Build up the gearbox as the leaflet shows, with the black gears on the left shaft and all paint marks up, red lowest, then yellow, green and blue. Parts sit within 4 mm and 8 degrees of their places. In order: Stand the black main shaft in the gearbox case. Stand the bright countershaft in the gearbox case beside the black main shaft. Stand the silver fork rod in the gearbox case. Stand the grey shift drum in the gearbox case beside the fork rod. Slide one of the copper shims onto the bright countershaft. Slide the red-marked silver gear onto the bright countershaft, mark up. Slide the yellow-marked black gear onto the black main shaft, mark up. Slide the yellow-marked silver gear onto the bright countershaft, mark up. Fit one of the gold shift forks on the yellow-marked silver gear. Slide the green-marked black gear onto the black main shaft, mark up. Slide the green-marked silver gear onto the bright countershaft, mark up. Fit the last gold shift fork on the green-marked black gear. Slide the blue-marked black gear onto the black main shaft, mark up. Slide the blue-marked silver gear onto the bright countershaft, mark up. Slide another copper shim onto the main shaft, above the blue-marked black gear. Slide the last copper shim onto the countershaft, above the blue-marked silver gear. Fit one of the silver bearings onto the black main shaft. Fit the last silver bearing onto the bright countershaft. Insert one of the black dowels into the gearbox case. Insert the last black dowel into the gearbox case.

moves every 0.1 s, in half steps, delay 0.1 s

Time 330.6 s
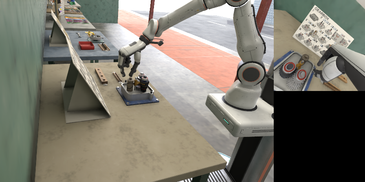C527 R501607515494600497407494463008t521546676i522587678m509562602r486557593l470556582e614496494

R554406486503500495500m500500503
R562410483502500493500
R560426484
R555442488500500494500
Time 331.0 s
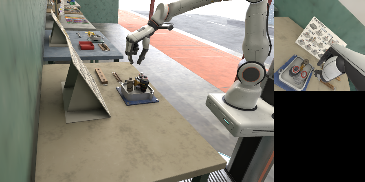C527 R511587512496600499407496463007t521546676i522587678m509562605r486557594l469556584e630491486

R541464490502498493500
R529480492
R515494495
hold
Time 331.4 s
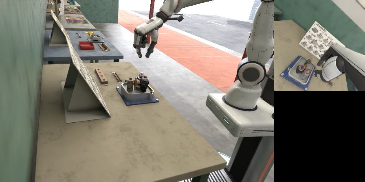C527 R521579510498600500407499463007t521546676i522587678m509562605r486557594l469556585e639489482

hold
hold
hold
hold
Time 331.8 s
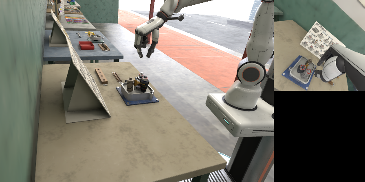C527 R521579510499600500407499463007t521546676i522587678m509562605r486557594l469556585e639489482

hold
hold
hold
hold
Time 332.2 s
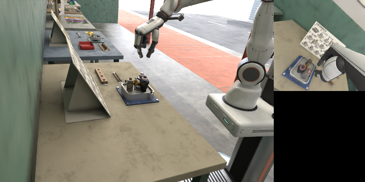C527 R521579510500600500407500463007t521546676i522587678m509562605r486557594l469556585e639489482

hold
hold
hold
hold
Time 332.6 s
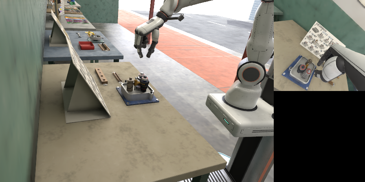C527 R521579510500600500407500463007t521546676i522587678m509562605r486557594l469556585e639489482

done
